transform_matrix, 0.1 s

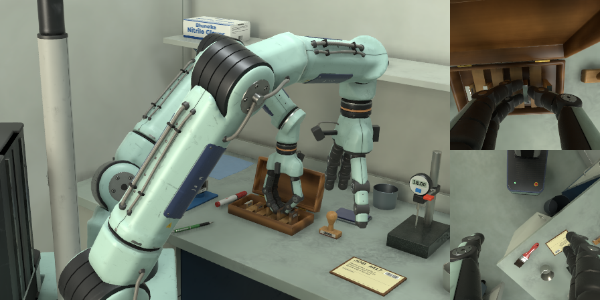R 531 15 1187, 0 0 -100, 0 100 0, 152, tips 0 -92 177, 15 90 178, -15 90 178. L 517 593 908, -2 1 -100, 71 -71 -2, 5, tips 0 15 176, 15 -12 178, -15 -12 178. Camera 154 -1151 1703, 10 94 -33, 99 -10 2
right matrix: -1.000 0.000 0.000 0.531 0.000 1.000 0.000 0.015 0.000 0.000 -1.000 1.187; gripper: 0.152; thumb: 0.000 -0.092 0.177; index: 0.015 0.090 0.178; middle: -0.015 0.090 0.178
left matrix: 0.709 0.705 -0.016 0.517 0.706 -0.708 0.014 0.593 -0.001 -0.021 -1.000 0.908; gripper: 0.005; thumb: 0.000 0.015 0.176; index: 0.015 -0.012 0.178; middle: -0.015 -0.012 0.178

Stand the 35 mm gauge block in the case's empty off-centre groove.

left matrix: 0.709 0.705 -0.016 0.516 0.706 -0.708 0.014 0.592 -0.002 -0.021 -1.000 0.907; gripper: 0.007; thumb: 0.000 0.017 0.176; index: 0.015 -0.014 0.178; middle: -0.015 -0.014 0.178
